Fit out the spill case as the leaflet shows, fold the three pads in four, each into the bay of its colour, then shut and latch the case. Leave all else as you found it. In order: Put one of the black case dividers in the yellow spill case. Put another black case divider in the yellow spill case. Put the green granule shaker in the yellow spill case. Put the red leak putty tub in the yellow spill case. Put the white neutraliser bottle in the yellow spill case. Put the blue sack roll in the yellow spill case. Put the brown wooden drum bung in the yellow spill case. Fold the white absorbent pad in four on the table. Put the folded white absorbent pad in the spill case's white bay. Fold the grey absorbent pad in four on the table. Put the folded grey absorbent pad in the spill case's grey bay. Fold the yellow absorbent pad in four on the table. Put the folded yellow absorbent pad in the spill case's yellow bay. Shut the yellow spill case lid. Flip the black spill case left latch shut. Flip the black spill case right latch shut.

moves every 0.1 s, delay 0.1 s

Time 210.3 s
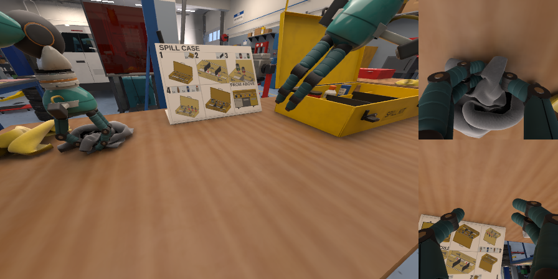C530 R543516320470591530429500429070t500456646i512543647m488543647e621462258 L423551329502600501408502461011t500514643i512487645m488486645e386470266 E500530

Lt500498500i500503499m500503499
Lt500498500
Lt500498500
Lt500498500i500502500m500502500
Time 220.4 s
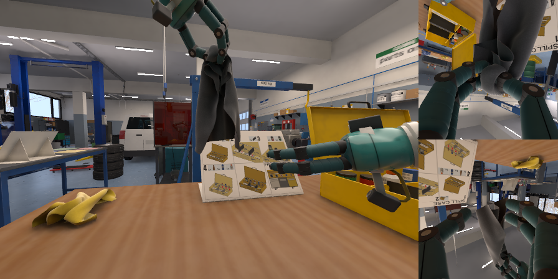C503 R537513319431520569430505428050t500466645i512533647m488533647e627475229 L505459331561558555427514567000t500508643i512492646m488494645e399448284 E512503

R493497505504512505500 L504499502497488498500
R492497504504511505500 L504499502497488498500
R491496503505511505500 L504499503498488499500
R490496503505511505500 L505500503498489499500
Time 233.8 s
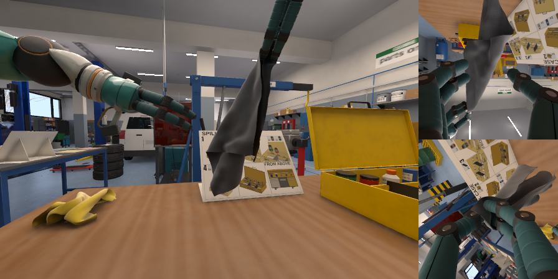C503 R533457328494568573464567435000t500493645i512501646m488503647e599445253 L487497326588535532466500594055t500537646i512464647m488465647e372473267 E512503

L514535486503502491500
L513529488503501492500
L510522490502501494500
L507516493502501496500
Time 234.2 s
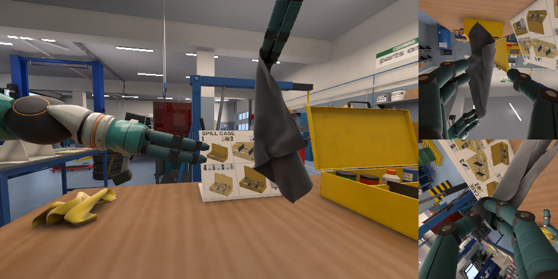C503 R533457328494568573464567435000t500493645i512501646m488503647e599445253 L494511320593521531468501595055t500537646i512464647m488465647e373488268 E512503

L503509496501500498500
hold
hold
hold
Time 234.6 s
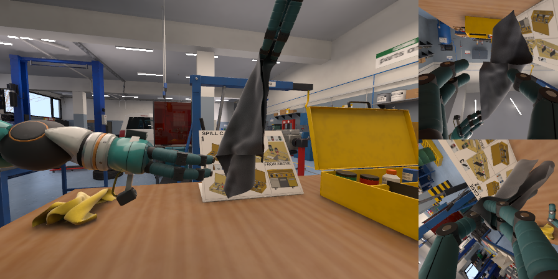C503 R533457328494568573464567435000t500493645i512501646m488503647e599445253 L496515318594517531469500595055t500537646i512464647m488465647e374495268 E512503

hold
hold
hold
hold
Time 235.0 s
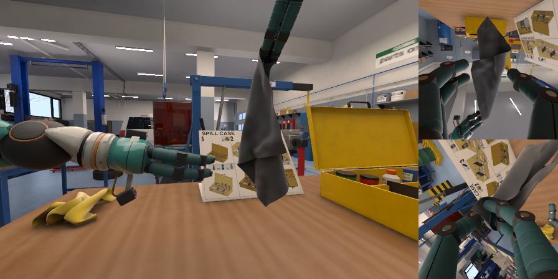C503 R533457328494568573464567435000t500493645i512501646m488503647e599445253 L496515318594517531469500595055t500537646i512464647m488465647e374495268 E512503

hold
hold
hold
hold
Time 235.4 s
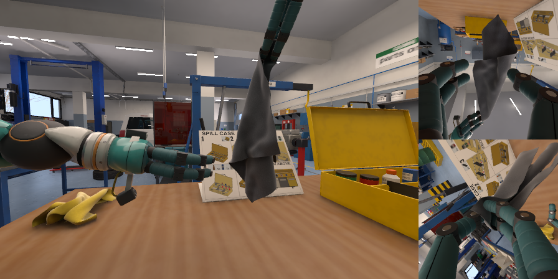C503 R533457328494568573464567435000t500493645i512501646m488503647e599445253 L496515318594517531469500595055t500537646i512464647m488465647e374495268 E512503

hold
hold
hold
hold
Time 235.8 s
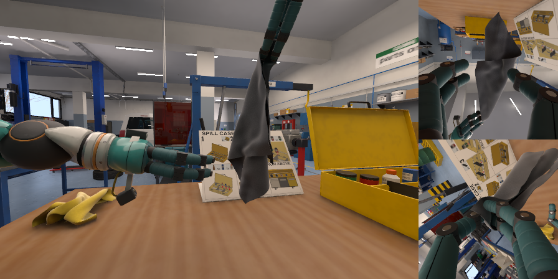C503 R533457328494568573464567435000t500493645i512501646m488503647e599445253 L496515318594517531469500595055t500537646i512464647m488465647e374495268 E512503

hold
hold
hold
hold
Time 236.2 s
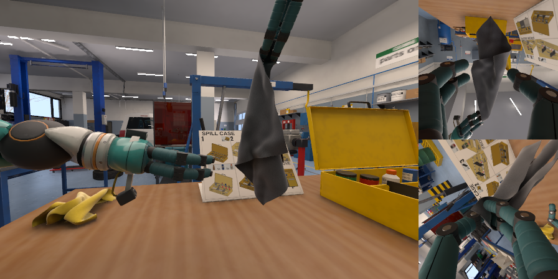C503 R533457328494568573464567435000t500493645i512501646m488503647e599445253 L496515318594517531469500595055t500537646i512464647m488465647e374495268 E512503

hold
hold
hold
hold
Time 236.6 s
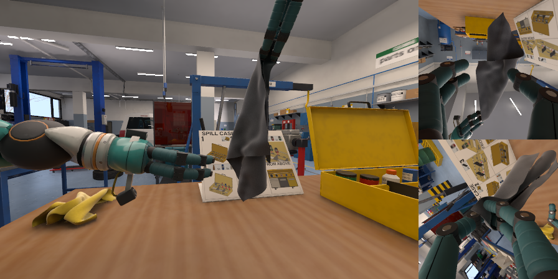C503 R533457328494568573464567435000t500493645i512501646m488503647e599445253 L496515318594517531469500595055t500537646i512464647m488465647e374495268 E512503

hold
hold
hold
hold
